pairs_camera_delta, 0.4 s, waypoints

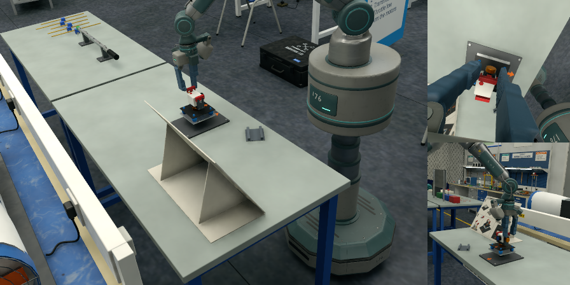R -82 -226 1700, 9 83 56, 84 -37 41, 35. Base. Camera 915, -9 -82 -56

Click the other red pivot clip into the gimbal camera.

position x=+0 y=+3 z=+2 grip=-9 | base forward=+0 left=+0 turn_left=+0.0
